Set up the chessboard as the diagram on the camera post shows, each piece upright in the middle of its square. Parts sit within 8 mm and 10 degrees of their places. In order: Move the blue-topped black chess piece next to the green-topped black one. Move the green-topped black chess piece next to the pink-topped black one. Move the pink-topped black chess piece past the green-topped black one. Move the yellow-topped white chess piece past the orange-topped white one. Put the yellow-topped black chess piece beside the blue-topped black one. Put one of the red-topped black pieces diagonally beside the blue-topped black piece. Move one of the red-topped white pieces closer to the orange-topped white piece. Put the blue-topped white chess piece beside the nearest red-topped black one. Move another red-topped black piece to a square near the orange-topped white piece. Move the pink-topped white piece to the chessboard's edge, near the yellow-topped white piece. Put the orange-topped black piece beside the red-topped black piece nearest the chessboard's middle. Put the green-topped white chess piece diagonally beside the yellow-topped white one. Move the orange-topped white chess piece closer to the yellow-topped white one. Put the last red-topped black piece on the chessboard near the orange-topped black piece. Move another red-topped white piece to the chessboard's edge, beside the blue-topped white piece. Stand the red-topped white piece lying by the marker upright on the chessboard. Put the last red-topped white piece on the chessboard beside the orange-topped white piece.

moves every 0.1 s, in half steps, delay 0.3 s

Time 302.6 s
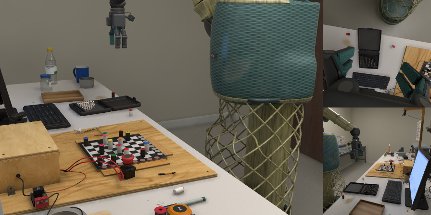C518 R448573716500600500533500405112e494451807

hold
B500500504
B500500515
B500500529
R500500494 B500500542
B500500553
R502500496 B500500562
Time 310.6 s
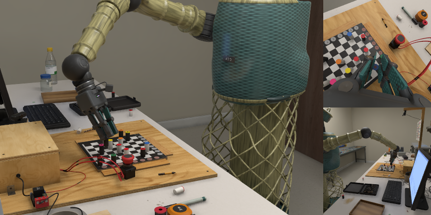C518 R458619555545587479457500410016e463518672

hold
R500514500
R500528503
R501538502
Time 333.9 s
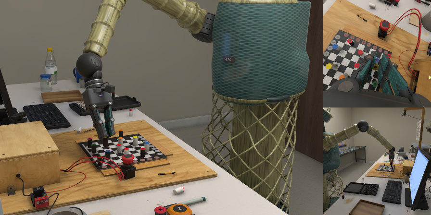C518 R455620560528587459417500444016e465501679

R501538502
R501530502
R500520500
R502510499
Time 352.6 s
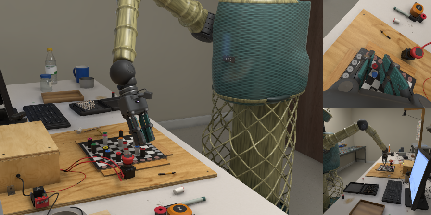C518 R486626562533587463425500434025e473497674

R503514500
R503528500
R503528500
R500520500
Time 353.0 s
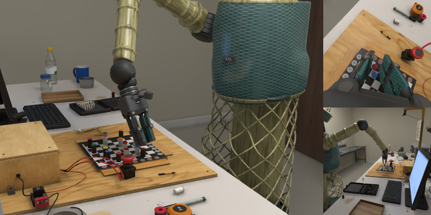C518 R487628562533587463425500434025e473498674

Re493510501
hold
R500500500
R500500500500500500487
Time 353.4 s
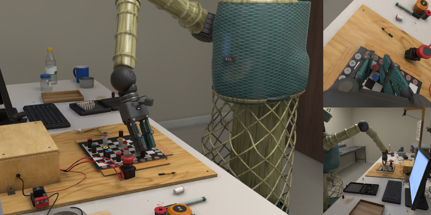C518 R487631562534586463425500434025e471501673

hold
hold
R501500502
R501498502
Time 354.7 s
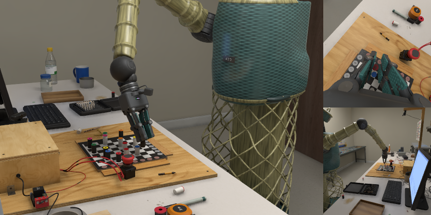C518 R484620563533586462425500434016e472493677

R415498534e455514539
R419506531e460518533
R430512526e467518526
R452514521e475516517
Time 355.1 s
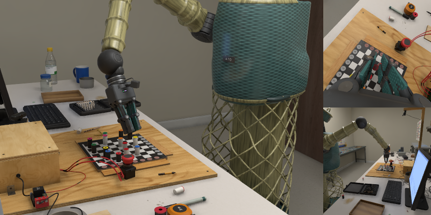C518 R470617569534586462425500434016e464494685

R471512512e487510509
R484506506e494504505
Re498502501
hold
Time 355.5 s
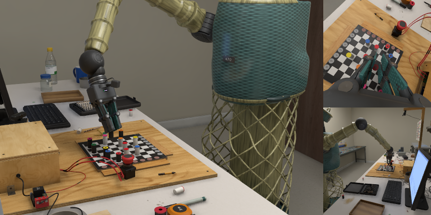C518 R457620574534586462425500434016e458498689

R503498500
R504498499
hold
R503498497
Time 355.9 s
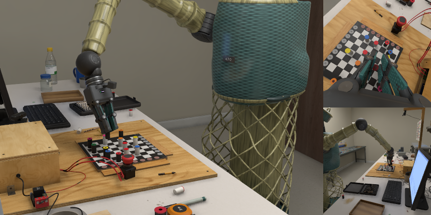C518 R455620575534586462425500434016e458498690

R503498497
hold
hold
hold
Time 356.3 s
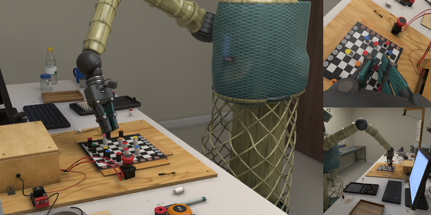C518 R456620574534586462425500434016e458498689

R500514500
R498528501
R498538501
R500542500
R501534502
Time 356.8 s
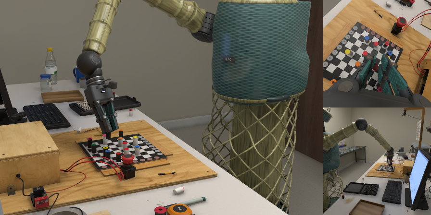C518 R456622574534586463425500434016e458500688

R501522502
R500512500
R500506500501500502510
R500502500501500502506
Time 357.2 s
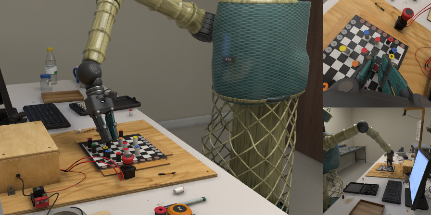C518 R456630574534586462425500434016e457504687

hold
R500498500
hold
R500494500
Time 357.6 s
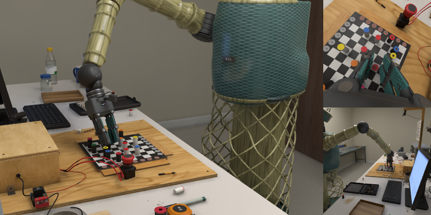C518 R456631574533587463425500434023e457505686

R502486499
R502476499
R500470503500500500503
R498468513e494480524
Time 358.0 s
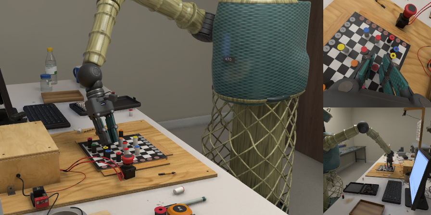C518 R456630574533587463425500434022e457504686

R493470525e488478532
R486484544e483480539
R482498558e479484545
R484508551e480492538
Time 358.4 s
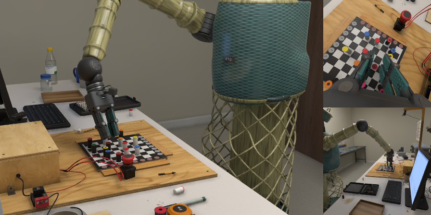C518 R455624576533587463425500434025e457499691

R489510533e486498523
R496508514e494500511
R498502504e498500501
R500500503500500500500
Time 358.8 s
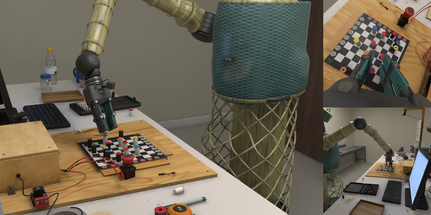C518 R452624587533587462425500434025e453497698

hold
R500502500
R500512497
R500522500
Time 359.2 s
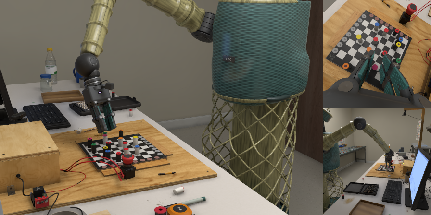C518 R451625588533587462425500434025e452497699

R500524500
R500516500
R502508499
hold
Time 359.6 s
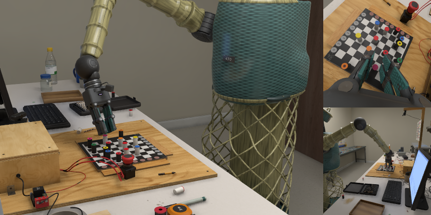C518 R451628588533587463425500434025e451499698

hold
R501500502500500500487
hold
R500498500
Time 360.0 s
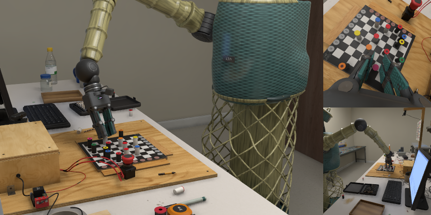C518 R451630588533587463425500434025e451500698

hold
R500498500
R500490500500500500495
R500476500
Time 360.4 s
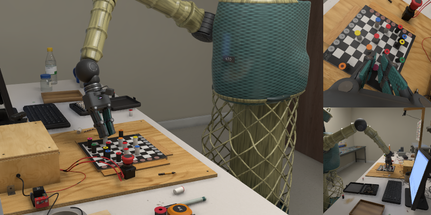C518 R451630588533587463425500434016e451500698

R501458502
R503446500
R511450504
R522460507
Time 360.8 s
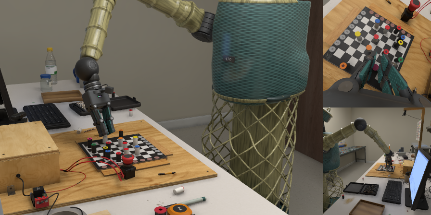C518 R451626588533587462425500434016e452496699

R539478517
R555490524
R570498529
R576500532
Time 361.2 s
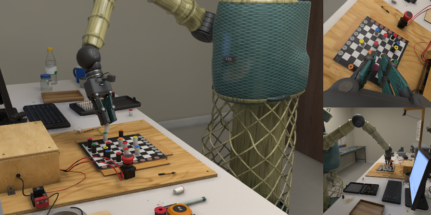C518 R454616589533587462425500434016e456489702

R573506532e509480511
R563512527e505490506
R544514517e506496498
R528510510
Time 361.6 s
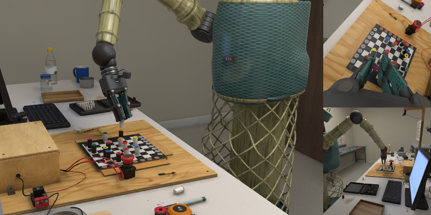C518 R470616596533587462425499434016e459482704

R515506505
hold
hold
hold
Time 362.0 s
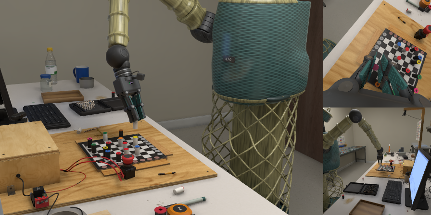C518 R478619600533587463425500434016e460481704

hold
hold
R498500501
hold
hold
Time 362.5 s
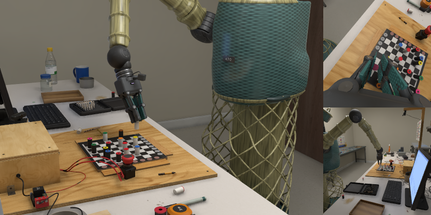C518 R478619600533587463425500434016e460481704

hold
R500512500
R502526499
R502538499
R502540499
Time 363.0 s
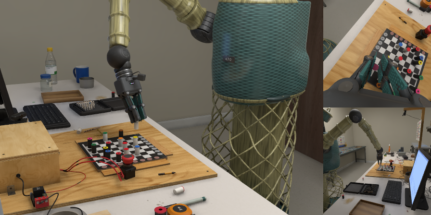C518 R478619600533587463425500434016e460482703

R500532500
R500520500
R501512502
R500506500500500500510
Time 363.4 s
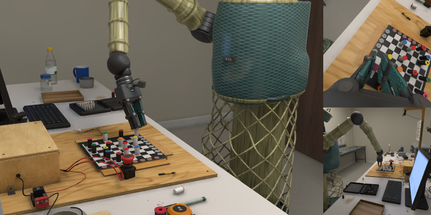C518 R478627600533587463425500434016e457487700

R500502500500500500506
hold
hold
R500498500
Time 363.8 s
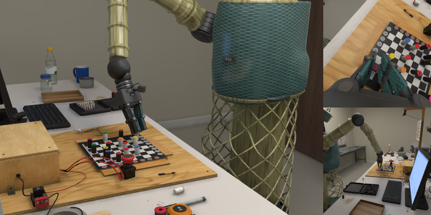C518 R478630600533587463425500434023e457489700

R500494500
R502490499
R502484499
R498478501500500500503
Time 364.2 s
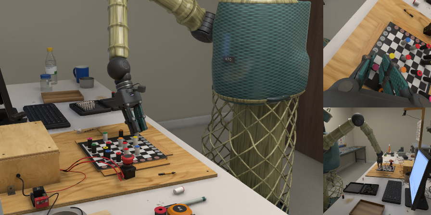C518 R478630600533587463425500434022e457488700

R488472505500502500500
R474472510500506500500
R449484515500512500500
R435500520500516500500
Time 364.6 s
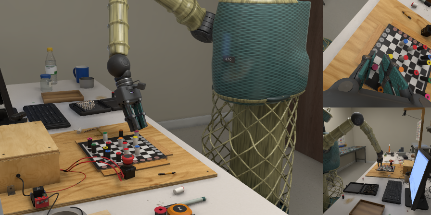C518 R478626600533587462425500434025e458485702

R444510517500514500500
R462510512500510500500
R484506506
R497502503
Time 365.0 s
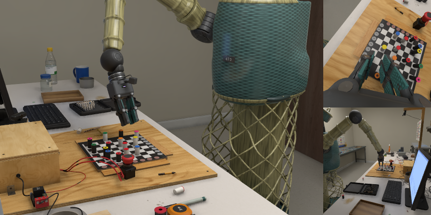C518 R466623603530586459419500441025e455484707

hold
hold
R500500500
R502498499
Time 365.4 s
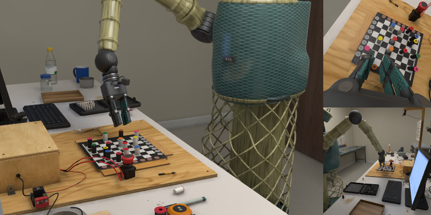C518 R463625605528586459417500444025e454485708

Re497502503
R502498499
hold
hold
R503516500
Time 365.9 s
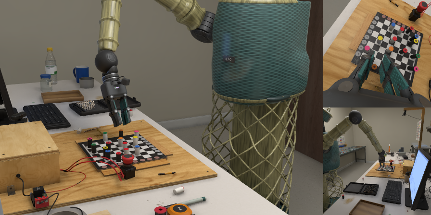C518 R463624605528587459417500444025e454485709

R503530500
R501530502
R500522500
hold
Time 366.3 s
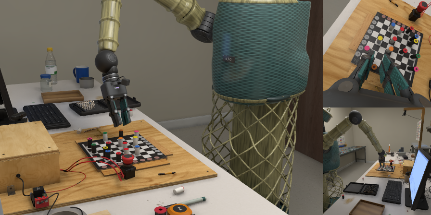C518 R463627605528587459417500444025e453487707

hold
R500500500500500500487
hold
hold
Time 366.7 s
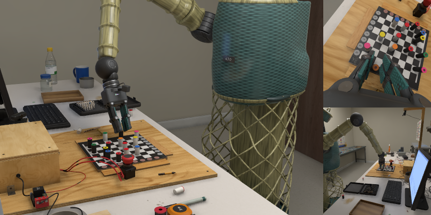C518 R463631605528586459417500444025e452490707

hold
R502496499
R500488500500500500495
R500476500
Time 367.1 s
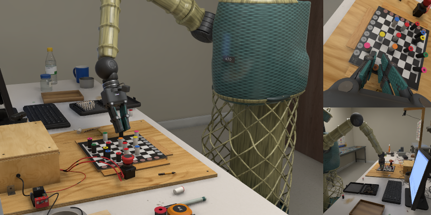C518 R463631605528586459417500444016e452490707

R501458502
R502448499
R495450486500502500500
R488462468500506500500
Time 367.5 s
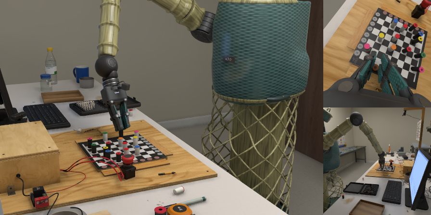C518 R463627605528586459417500444016e454486708

R477478446500508500500e515502471
R469494428500510500500e512520455
R464506420500512500500e512528444
R464510422498512501500e512532444
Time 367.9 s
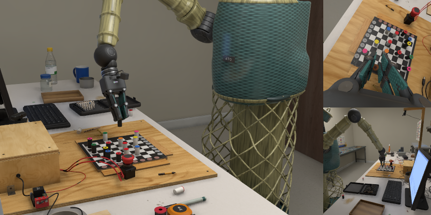C518 R461617600527586458416500446016e458482706

R474510440498510501500e510528457
R486510462498508501500e506520471
R493504482e502510487
R499502496e500504497
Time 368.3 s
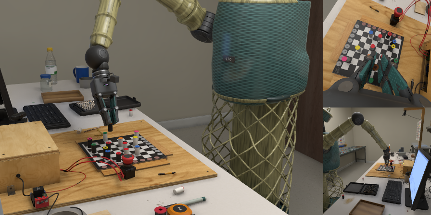C518 R453619582524587456412501453016e461488694

Re500500500
hold
R500502500
R500514500
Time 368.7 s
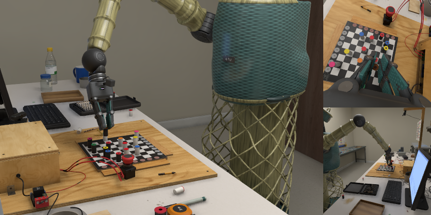C518 R452620580523586455411500455016e461490693

R500526500
R500536500
R500540500
R500534500
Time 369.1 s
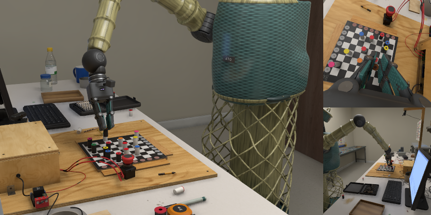C518 R453622580523586455411500455016e460492692

R500522500
R500512500
R503506500501500502510
R502502499501500502506
